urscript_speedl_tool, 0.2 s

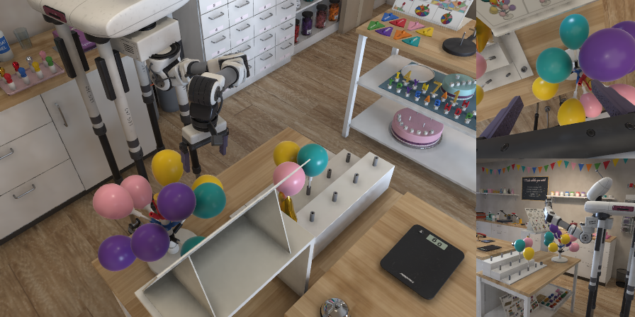R -130 779 802, -9 100 -2, -79 -9 -61, 110. Base. Camera 2004, -3 70 72, 100 5 0

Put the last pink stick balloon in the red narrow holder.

speedl(in_tool([0.029, -0.160, 0.016, 0.22, 0.14, -0.66]), a=5)
rq_move(0)
set_base([0.000, 0.000, 0.00])
